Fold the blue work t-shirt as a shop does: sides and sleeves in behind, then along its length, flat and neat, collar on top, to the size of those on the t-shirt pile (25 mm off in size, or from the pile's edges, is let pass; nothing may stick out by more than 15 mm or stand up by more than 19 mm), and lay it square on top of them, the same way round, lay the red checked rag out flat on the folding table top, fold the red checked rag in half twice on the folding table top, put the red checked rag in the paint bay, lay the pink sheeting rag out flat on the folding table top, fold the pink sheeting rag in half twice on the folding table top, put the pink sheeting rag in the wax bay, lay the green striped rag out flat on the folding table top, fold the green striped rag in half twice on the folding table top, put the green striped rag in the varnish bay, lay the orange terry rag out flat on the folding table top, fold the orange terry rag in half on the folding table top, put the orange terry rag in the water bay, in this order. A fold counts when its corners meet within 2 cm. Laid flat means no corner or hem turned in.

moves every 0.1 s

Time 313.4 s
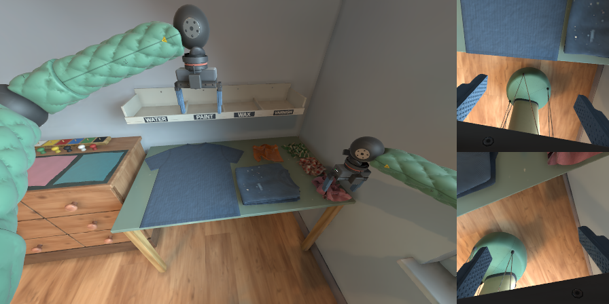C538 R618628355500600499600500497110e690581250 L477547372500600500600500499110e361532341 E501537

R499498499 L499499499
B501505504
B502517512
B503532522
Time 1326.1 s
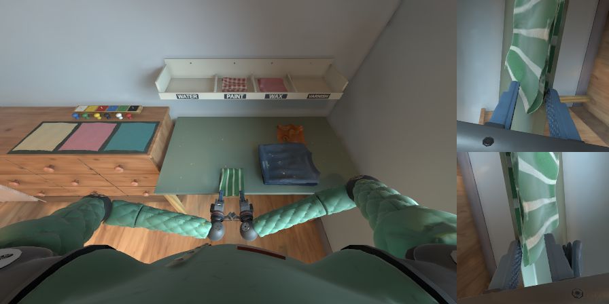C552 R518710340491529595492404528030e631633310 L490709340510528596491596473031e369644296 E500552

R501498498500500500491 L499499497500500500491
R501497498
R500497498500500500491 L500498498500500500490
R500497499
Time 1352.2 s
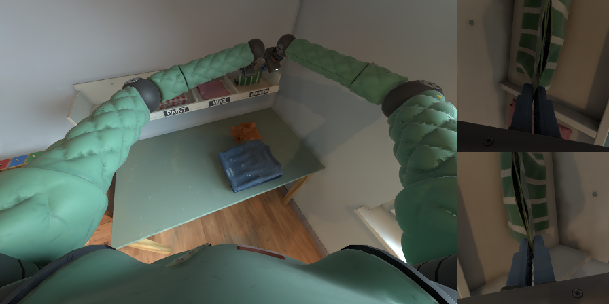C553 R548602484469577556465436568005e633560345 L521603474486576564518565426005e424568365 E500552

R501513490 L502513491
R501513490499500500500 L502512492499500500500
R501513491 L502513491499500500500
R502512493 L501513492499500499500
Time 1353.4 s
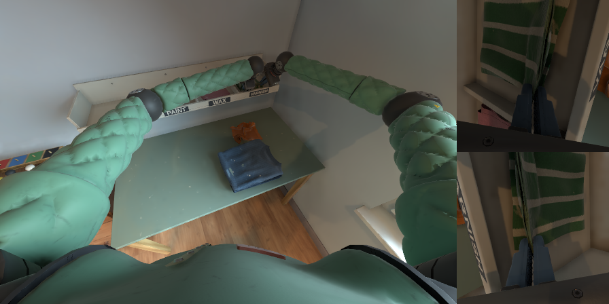C553 R550619478469578554465438570005e637567342 L523618469487578561519562424005e424577364 E500552

R499504498 L499505497
R499502498 L498503498500500499500
R499500499
R499499499
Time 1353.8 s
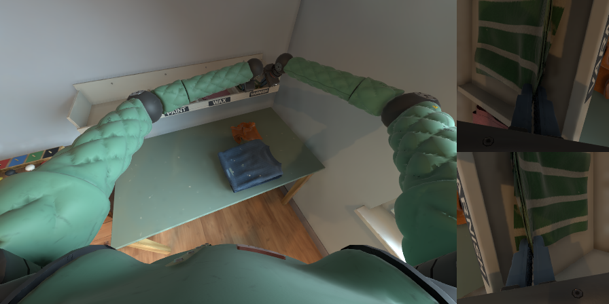C553 R550620478469579554464438570005e636568342 L523620468488578561519562424005e424578363 E500552

hold
hold
R499495499 L499495499
R499491499 L499490499
R499485498 L498485499
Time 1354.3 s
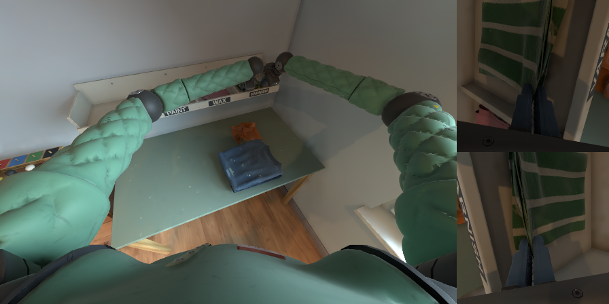C553 R550618478469579554464438570005e636567342 L523618469488578561519562424005e424578363 E500552

R499480498 L498481499
R498478500 L498480500
R498479501 L498481500
R498481502e487494510 L498481501
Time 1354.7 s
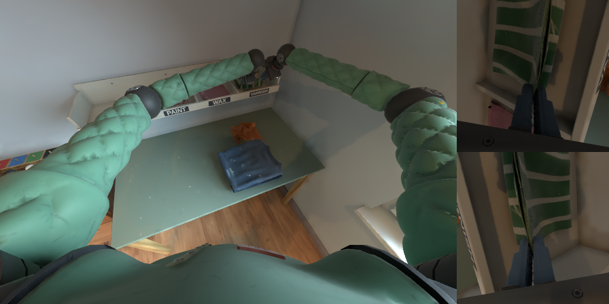C553 R550610479469579554464438570005e637564342 L523610469488578561519562424005e423574364 E500552

R498481502 L498480502
R498480502 L497479502
R497479502 L497479502
R497479504 L496479504
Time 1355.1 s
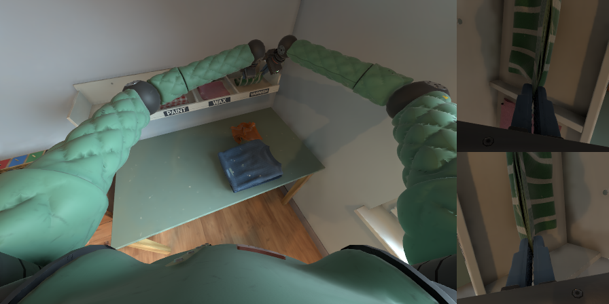C553 R550602481469579554464438570005e636560343 L522602471488579561519562424005e424570365 E500552

R496478506501500500500 L495478507501500501500
R495477508 L495478509e513487503
R495478510502500500500 L494479510501500501500
R494478513 L493478511502500500500
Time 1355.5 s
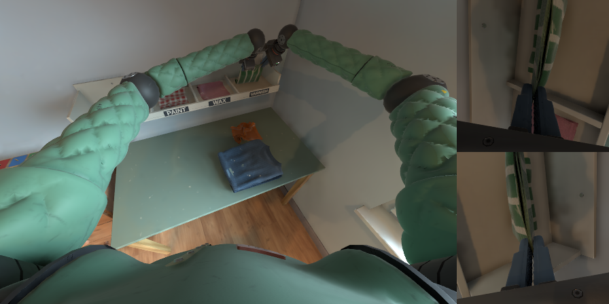C553 R548593485469578555464437569005e632557346 L520594476487577562518563425005e425564366 E500552

R494480514501500500500 L493479512502500500500
R493481513502500500500 L492482513
R494482512e475496515 L492484514501499501500
R493483513502500501500e474495515 L493484514502499501500
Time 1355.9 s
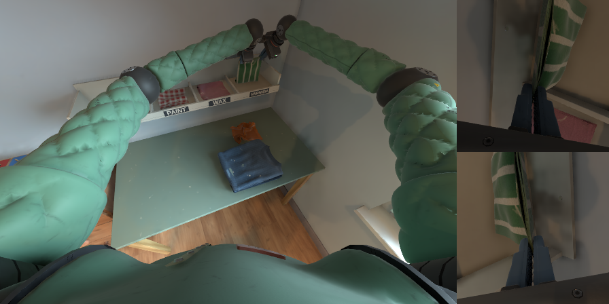C553 R545586492468576556465435568005e627554349 L518587482486576563518565426005e427560367 E500552

R493483515502501501500e471497516 L493483514503500501500
R493485516502501500500 L492485515
R492486516502500500500 L492487516502500501500
R493489516503500500500 L492489516
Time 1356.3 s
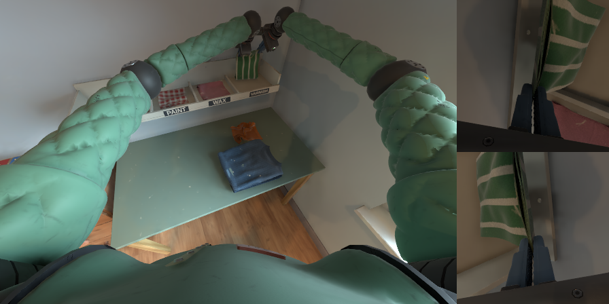C553 R543581499467575558466434566005e620551353 L515581490486574566517567428005e429556367 E500552

R493492514 L493492514502500500500
R494494514502500501500 L494495512502500500500
R494496513502500501500 L494497511502500501500
R495498511 L494497511
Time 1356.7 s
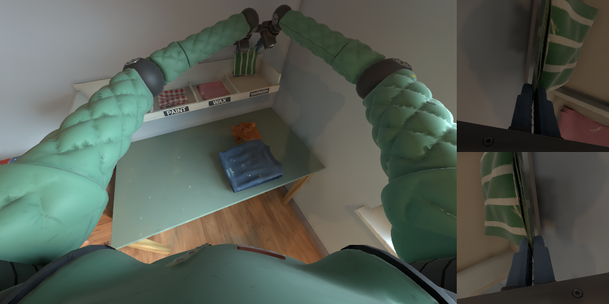C553 R541579506466573560466432565005e613551356 L513580496485573567517569429005e432554367 E500552

R494498511502500500500 L493497511502500501500
R494498511 L493498511
R494498510502501500500 L494498510
R496497508 L495498508501499500500
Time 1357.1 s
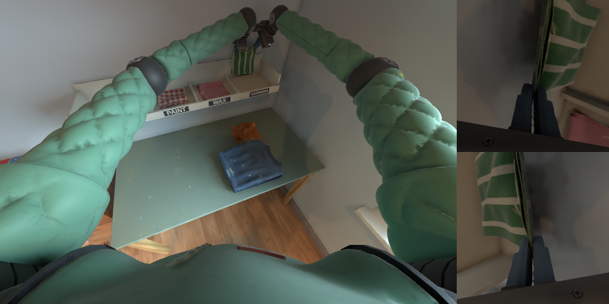C553 R539580511466572561467430563005e606551359 L511579501485572568516570430005e435553367 E500552

R497497505 L496498505
R498497501501500500500 L498498501501500500500
hold
hold
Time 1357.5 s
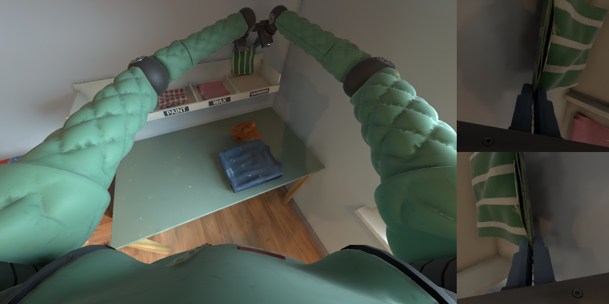C553 R538580513466571562467430563005e604551360 L511579503484571569517571431005e436553367 E500552

hold
hold
hold
hold
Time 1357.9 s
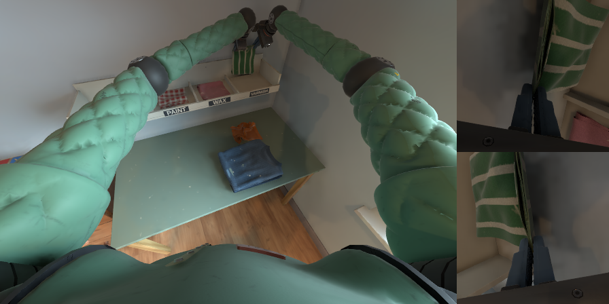C553 R538580513466571562467430563005e604551360 L511579503484571569517571431005e436553367 E500552

hold
hold
hold
hold
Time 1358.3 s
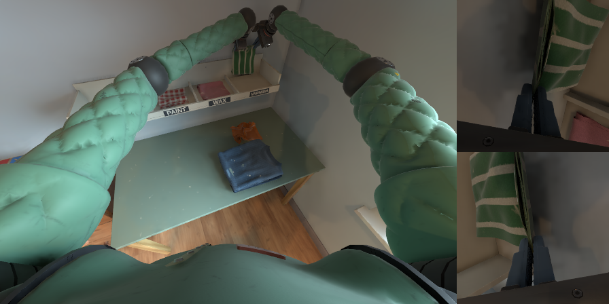C553 R538580513466571562467430563005e604551360 L511579503484571569517571431005e436553367 E500552

L498498498
hold
L498499498
R499499498 L498500498
